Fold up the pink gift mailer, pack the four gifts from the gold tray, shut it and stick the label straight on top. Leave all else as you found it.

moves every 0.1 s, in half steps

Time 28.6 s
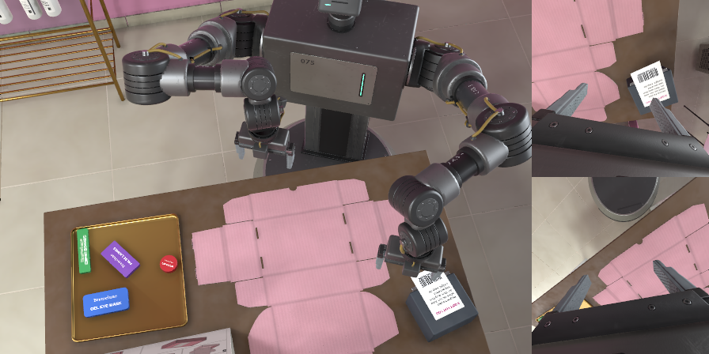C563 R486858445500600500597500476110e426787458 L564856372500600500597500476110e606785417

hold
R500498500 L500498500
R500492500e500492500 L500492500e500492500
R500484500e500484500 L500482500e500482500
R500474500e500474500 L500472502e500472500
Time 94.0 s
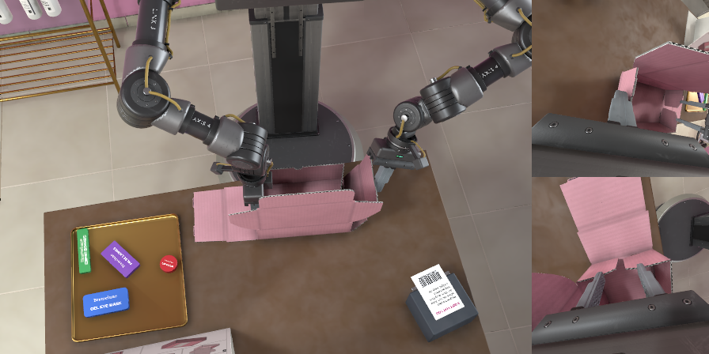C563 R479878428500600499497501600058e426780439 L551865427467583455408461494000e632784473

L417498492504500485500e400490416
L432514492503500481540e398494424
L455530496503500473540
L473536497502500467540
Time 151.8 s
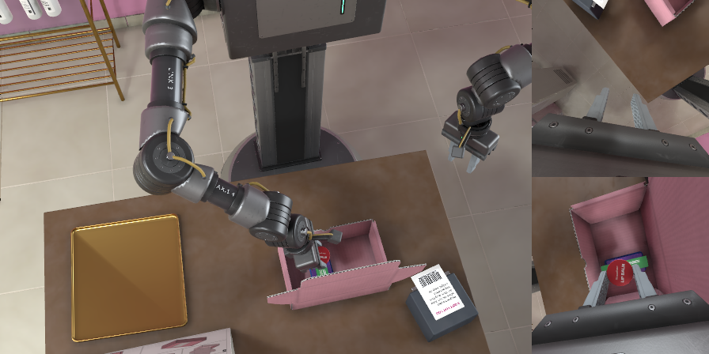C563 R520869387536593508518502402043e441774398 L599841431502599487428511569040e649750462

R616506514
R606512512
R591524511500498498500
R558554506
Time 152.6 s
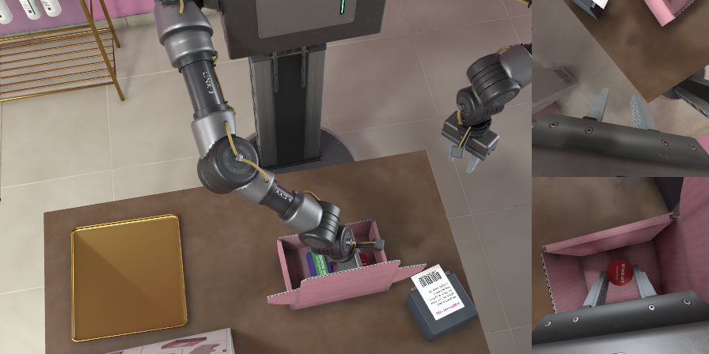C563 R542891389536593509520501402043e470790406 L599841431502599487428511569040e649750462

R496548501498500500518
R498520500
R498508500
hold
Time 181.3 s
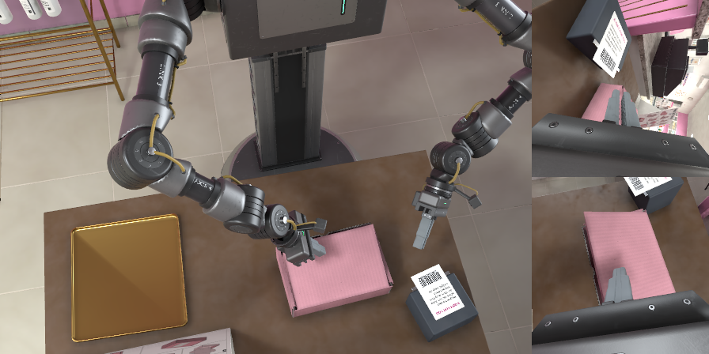C563 R519865388555583500516489402000e431769399 L574865389468549419458416466009e646804477

R497548517 L515512504473474519500
R495552515 L514516502473474521504e462566527
R495544509 L514516500473474521500
R497536507 L514518500473474519505
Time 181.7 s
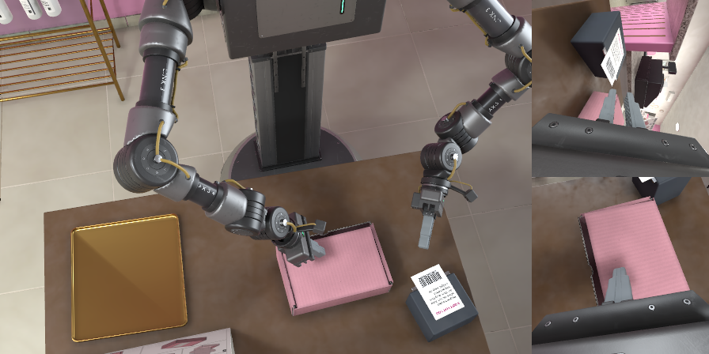C563 R519874390556583500516489402000e432776400 L578868390478530407475406476017e640816483

L515518504475474519500
R498508502 L515516505475472521504
L515516504475472521500
L512520500475474519500
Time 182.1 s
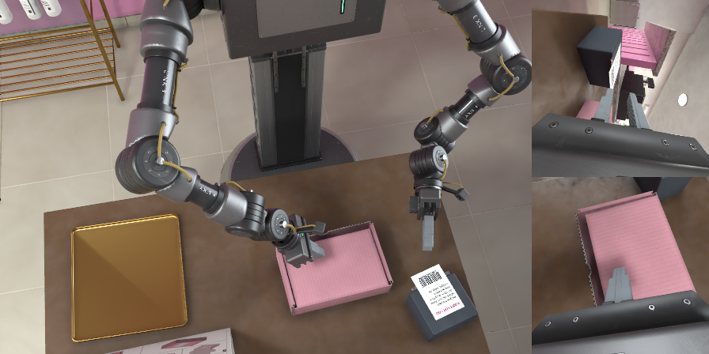C563 R518876391556583499516489402000e433778400 L581871391493512401491401489026e629829488

L510532488478480514500
L506542479484484511500
L501532482
L499514492
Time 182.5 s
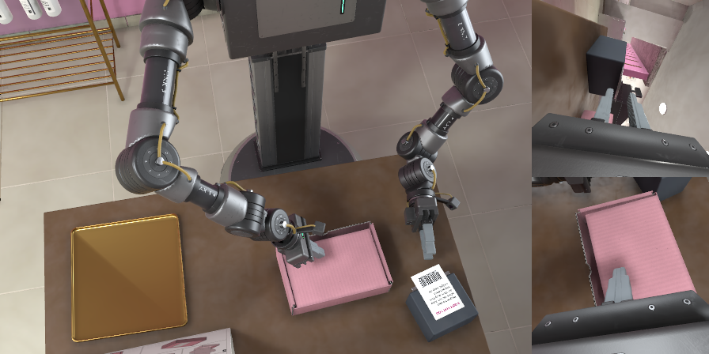C563 R518876391556583500516489402000e433778400 L583878388503500400500400500026e615839488

hold
hold
hold
hold
L499500496
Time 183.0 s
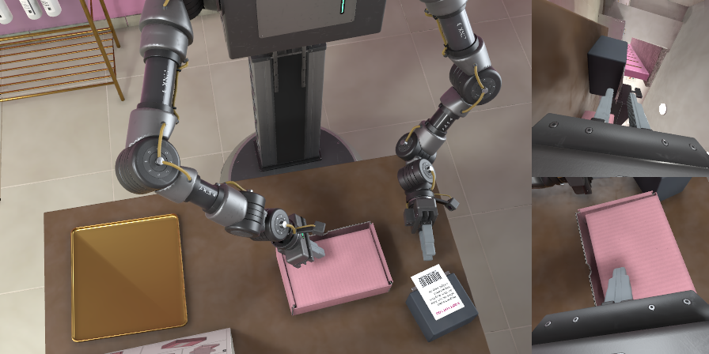C563 R518876391556583500516489402000e433778400 L583878388504500400500400500026e615839488

hold
L499500496
hold
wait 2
R500500500 L499498482
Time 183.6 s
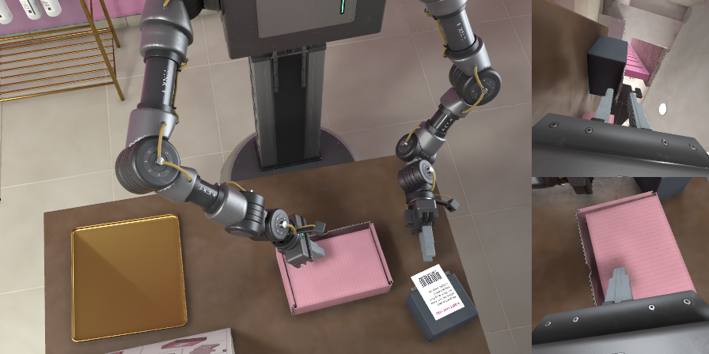C563 R518876391556583500516489402000e433778400 L583878387504500400500400500026e614839488

R500496500 L498496464
R500486500 L496496456
R500476500 L498500464
R500464502 L500502476
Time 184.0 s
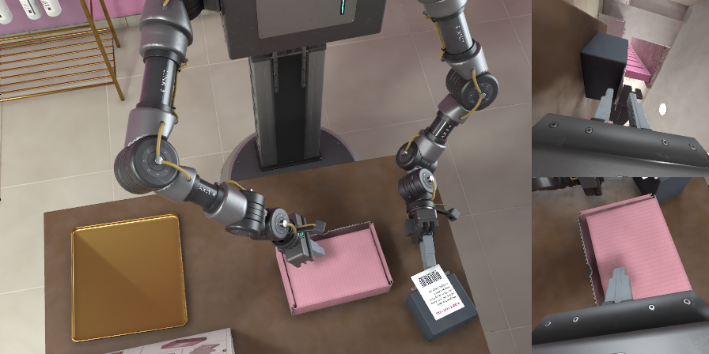C563 R518874390555583500516489402000e432776400 L582878380504500400500400500026e612838484

R498456498 L501500484500500500474
R492458475
R486466452
R483470438 L500502500
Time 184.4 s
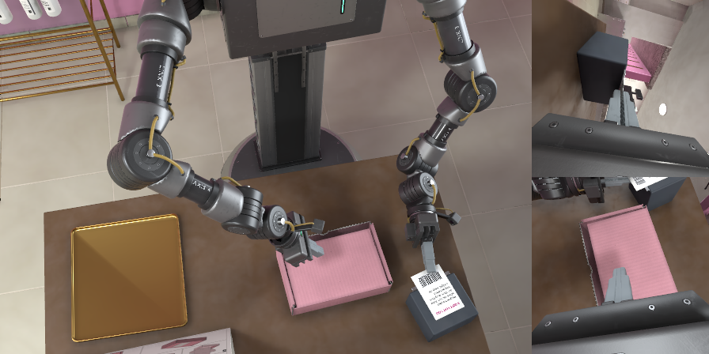C563 R517866386555583499516489402000e430770399 L583878378504500400500400500000e611838482

R485470438 L502502500
R483468438
R484472444
R490482463
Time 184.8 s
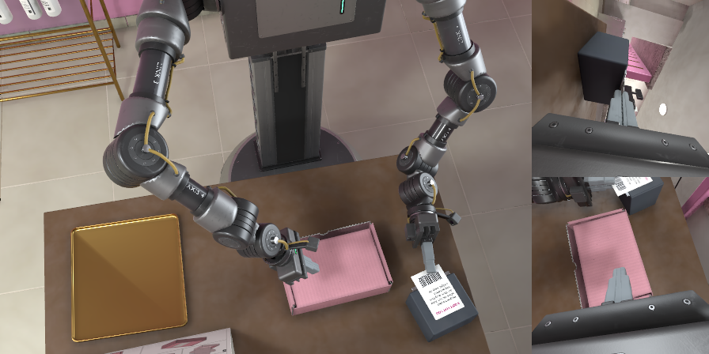C563 R514860374555583500516489402000e429766399 L583878378503500400500400500000e611838482

R495492485
hold
R500500500
L500502500
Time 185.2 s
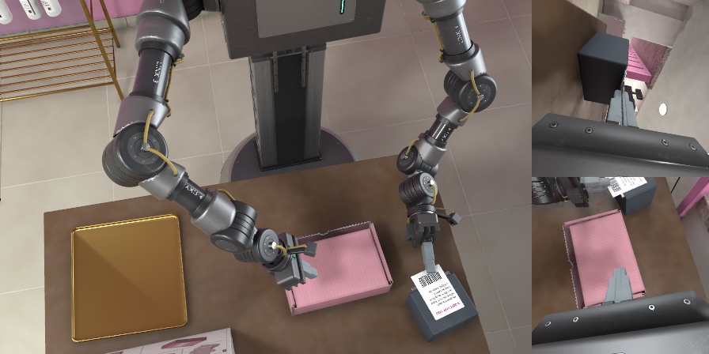C563 R513859372555583500516489402000e429765399 L583878378503500400500400500000e611838482

L499490504
L494468511e526486498
L482442525
L469424546
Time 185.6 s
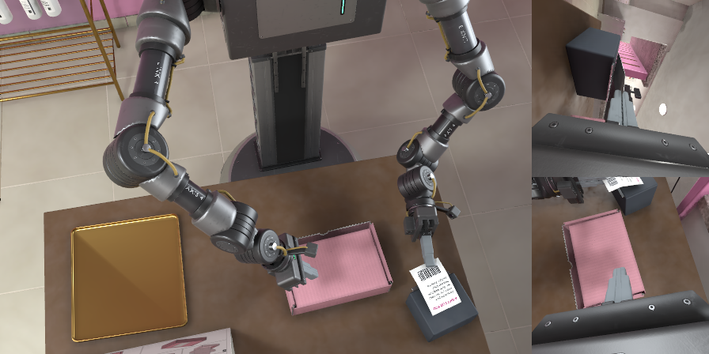C563 R513860372555583500516489402000e429765399 L580871381504500400500400500000e615836482

L460418562
L455420569
L441436559498502500500e498516535
Re504492499 L419464536498506500500
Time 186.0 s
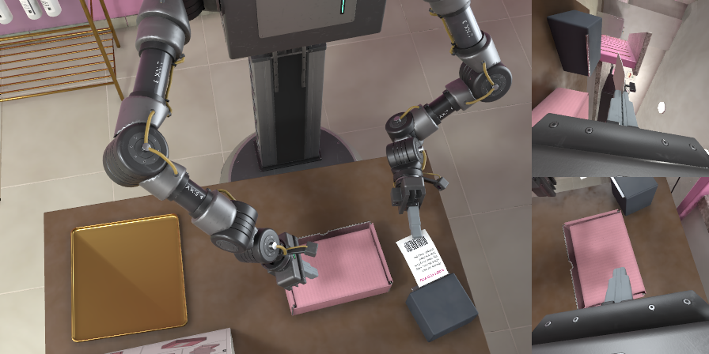C563 R513859372555583500516489402000e429765399 L571857393503501400500400499000e620836488

L397488516498510500500
L387506503498514500500
L382518500500514500500
L378520501500514500500
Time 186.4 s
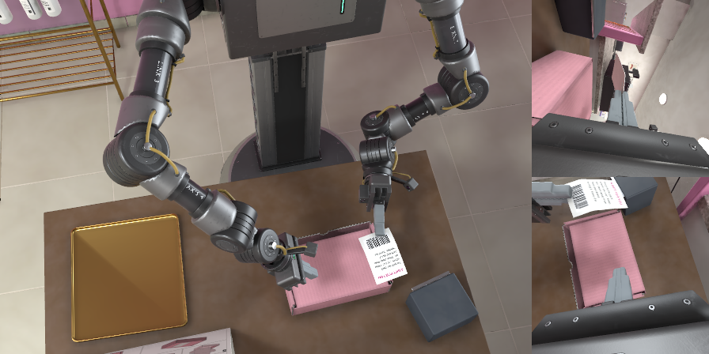C563 R513860372555583500516489402000e430764398 L548858394494500400500400500000e608841487

L379520503500514500500e422522481
L387524503500514500500e428518480
L411532503502512500500
L446540503504508501500
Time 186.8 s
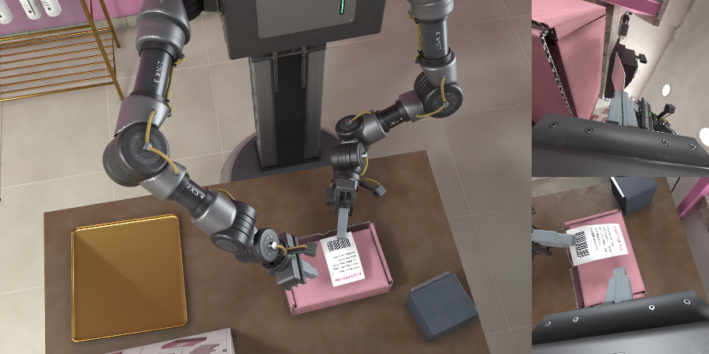C563 R513859372555583500516489402000e430765398 L528864394486501401500400499000e593846484

L478548504509504503500
L494556503511502502500
L502548502511500502500
L502526500
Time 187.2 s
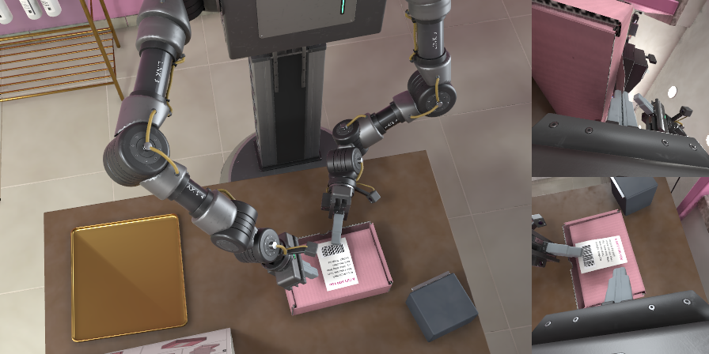C563 R513859372555583500516489402000e430764398 L527873395485506401502400493000e590847486

hold
hold
hold
hold
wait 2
